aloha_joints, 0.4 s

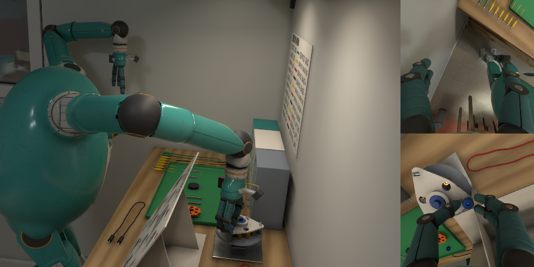R joints 97 99 -102 103 -78 68 -18, 407 -468 100, 0 0 -100, -78 -62 0, 24, tips 0 -21 146, 12 20 146, -12 20 146. L joints 88 123 -51 132 -55 97 -53, 253 375 299, 0 0 -100, 0 -100 0, 126, tips 0 75 145, 12 -74 147, -12 -74 147. Torso joints 468. Base. Camera -59 -1386 691, 35 88 -31, 94 -34 7
[1.538, 2.142, -0.888, 2.308, -0.967, 1.685, -0.920, 1.00, 0.000, 0.075, 0.145, 0.012, -0.074, 0.147, -0.012, -0.074, 0.147, 1.700, 1.726, -1.777, 1.794, -1.359, 1.192, -0.320, 0.19, 0.000, -0.021, 0.146, 0.012, 0.020, 0.146, -0.012, 0.020, 0.146, 0.468, 0.000, 0.000, 0.000]

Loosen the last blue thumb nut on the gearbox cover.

[1.536, 2.140, -0.891, 2.307, -0.970, 1.684, -0.920, 1.00, 0.000, 0.075, 0.145, 0.012, -0.074, 0.147, -0.012, -0.074, 0.147, 1.714, 1.723, -1.798, 1.788, -1.359, 1.185, 0.580, 0.19, 0.000, -0.021, 0.146, 0.012, 0.021, 0.146, -0.012, 0.020, 0.146, 0.468, 0.000, 0.000, 0.000]
